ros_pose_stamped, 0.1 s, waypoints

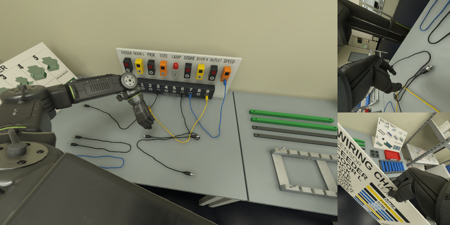R 288 -727 1273, -16 11 -98, 83 -52 -19, 0, tips 12 33 104, 17 43 105, 3 42 104, -11 41 102, -23 41 92. L 404 238 965, 22 -41 -89, 87 50 -1, 14, tips 12 -20 105, 13 -58 106, 5 -37 62, -8 -34 55, -18 -33 50. Base. Head 23 54. Camera 120 26 1533, 53 23 -81, 39 -92 0
right_pose: {position: {x: 0.2880, y: -0.7268, z: 1.2725}, orientation: {x: -0.870, y: -0.483, z: 0.044, w: 0.086}}
right_gripper: {position: 0.0000}
right_thumb: {thumb_x: 0.0120, thumb_y: 0.0332, thumb_z: 0.1037}
right_index: {index_x: 0.0171, index_y: 0.0431, index_z: 0.1047}
right_middle: {middle_x: 0.0030, middle_y: 0.0425, middle_z: 0.1038}
right_ring: {ring_x: -0.0113, ring_y: 0.0407, ring_z: 0.1017}
right_little: {little_x: -0.0233, little_y: 0.0412, little_z: 0.0917}
left_pose: {position: {x: 0.4039, y: 0.2379, z: 0.9646}, orientation: {x: 0.485, y: 0.842, z: -0.125, w: 0.202}}
left_gripper: {position: 0.0141}
left_thumb: {thumb_x: 0.0122, thumb_y: -0.0203, thumb_z: 0.1049}
left_index: {index_x: 0.0128, index_y: -0.0575, index_z: 0.1056}
left_middle: {middle_x: 0.0054, middle_y: -0.0365, middle_z: 0.0623}
left_ring: {ring_x: -0.0080, ring_y: -0.0339, ring_z: 0.0555}
left_little: {little_x: -0.0175, little_y: -0.0331, little_z: 0.0504}
base: {forward: 0.0000, left: 0.0000, turn_left: 0.000}
head: {pan: 0.400, tilt: 0.951}

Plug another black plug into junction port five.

right_pose: {position: {x: 0.2872, y: -0.7261, z: 1.2737}, orientation: {x: -0.870, y: -0.483, z: 0.044, w: 0.086}}
right_gripper: {position: 0.0010}
right_thumb: {thumb_x: 0.0128, thumb_y: 0.0624, thumb_z: 0.0877}
right_index: {index_x: 0.0159, index_y: 0.0203, index_z: 0.0909}
right_middle: {middle_x: 0.0041, middle_y: 0.0380, middle_z: 0.1016}
right_ring: {ring_x: -0.0095, ring_y: 0.0358, ring_z: 0.0999}
right_little: {little_x: -0.0223, little_y: 0.0409, little_z: 0.0916}
left_pose: {position: {x: 0.3681, y: 0.1570, z: 0.9419}, orientation: {x: 0.553, y: 0.786, z: -0.169, w: 0.217}}
left_thumb: {thumb_x: 0.0124, thumb_y: -0.0204, thumb_z: 0.1050}
left_index: {index_x: 0.0127, index_y: -0.0578, index_z: 0.1055}
left_middle: {middle_x: 0.0054, middle_y: -0.0366, middle_z: 0.0624}
left_ring: {ring_x: -0.0081, ring_y: -0.0341, ring_z: 0.0548}
left_little: {little_x: -0.0173, little_y: -0.0331, little_z: 0.0505}
base: {forward: 0.0000, left: 0.0002, turn_left: 0.000}
